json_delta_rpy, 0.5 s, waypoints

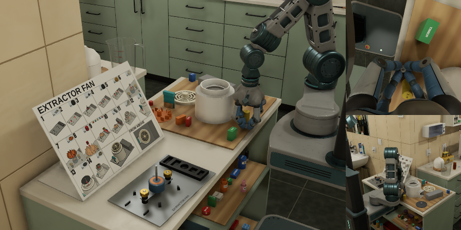R 298 -5 29, 0 0 -100, 86 -51 0, 14, tips 0 -17 156, 16 0 155, 0 16 155, -17 0 155. Base. Camera -175 1287 797, 46 -75 -47, -86 -51 -1

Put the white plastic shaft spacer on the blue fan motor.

{"arm": {"position": {"x": 1.3, "y": 1.7, "z": 41.4}, "thumb": {"thumb_x": 0.0, "thumb_y": -0.3, "thumb_z": -0.3}, "index": {"index_x": -0.7, "index_y": 0.0, "index_z": -0.3}, "middle": {"middle_x": 0.0, "middle_y": 0.1, "middle_z": -0.4}, "ring": {"ring_x": 0.5, "ring_y": 0.0, "ring_z": -0.6}}}
